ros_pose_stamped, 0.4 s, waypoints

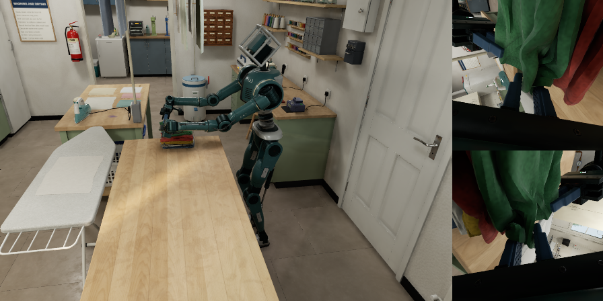R 666 -41 1008, 23 86 -46, -22 50 84, 18. L 668 71 1007, 26 -85 -46, 20 51 -84, 18. Base. Camera 622 1898 1790, -17 -87 -46, -98 18 2
right_pose: {position: {x: 0.6657, y: -0.0410, z: 1.0077}, orientation: {x: -0.038, y: 0.853, z: 0.498, w: 0.155}}
right_gripper: {position: 0.0185}
left_pose: {position: {x: 0.6680, y: 0.0712, z: 1.0073}, orientation: {x: 0.022, y: 0.853, z: -0.494, w: 0.166}}
left_gripper: {position: 0.0180}
base: {forward: 0.0000, left: 0.0000, turn_left: 0.000}

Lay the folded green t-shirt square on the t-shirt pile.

right_pose: {position: {x: 0.6417, y: -0.1284, z: 1.0523}, orientation: {x: -0.173, y: 0.859, z: 0.421, w: 0.234}}
left_pose: {position: {x: 0.6379, y: 0.1555, z: 1.0513}, orientation: {x: 0.152, y: 0.863, z: -0.418, w: 0.238}}
base: {forward: 0.0000, left: -0.0001, turn_left: 0.000}
